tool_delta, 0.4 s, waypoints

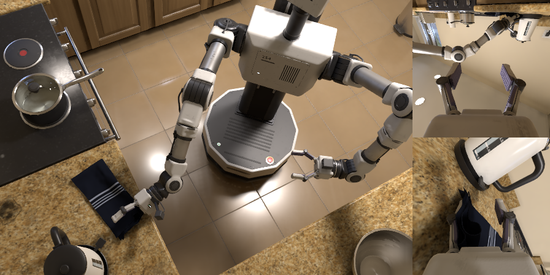R -184 1355 295, -75 20 -63, -45 -85 28, 54. L 413 1286 499, -100 0 9, -9 0 -100, 77. Camera 2317, 7 91 42, 100 -8 0

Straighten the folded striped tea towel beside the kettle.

R512503501496502500508 L500500500
